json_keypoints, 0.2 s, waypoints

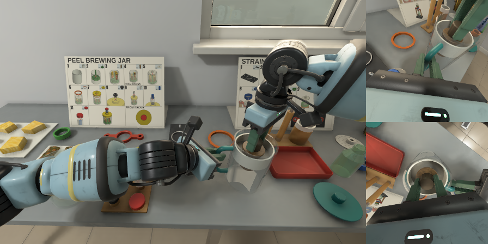R 540 -191 160, 0 0 -100, -64 76 0, 33. L 543 -99 111, 50 -71 -49, -81 -58 0, 14. Base. Camera 225 0 469, 79 0 -61, 0 -100 0
{"right": {"points": [539.8, -191.5, 279.9, 556.9, -211.2, 159.9, 522.7, -170.8, 160.0]}, "left": {"points": [481.9, -13.9, 170.0, 528.7, -109.3, 111.6, 556.3, -89.6, 111.4]}, "base": [0.0, 0.0, 0.000]}

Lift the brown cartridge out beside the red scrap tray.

{"right": {"points": [539.6, -191.4, 281.9, 553.7, -207.7, 161.9, 525.7, -174.2, 162.0]}, "left": {"points": [480.8, -13.2, 170.2, 533.8, -104.3, 111.9, 550.1, -92.6, 111.9]}, "base": [-0.3, -0.2, 0.000]}
